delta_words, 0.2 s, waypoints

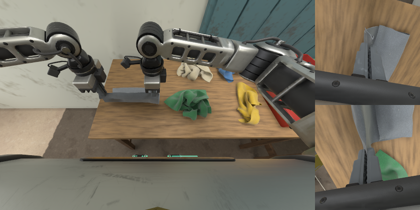R -16 351 260, 0 100 0, -1 0 100, 2. L -226 352 261, 0 100 0, -1 0 100, 2. Base. Head 0 60. Camera 1266, 0 87 50, 100 0 0

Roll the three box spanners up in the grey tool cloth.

R right 1 up 5 away 35 tipaway 0 close 2 L right 1 up 6 away 34 tipaway 0 close 2 B500500500
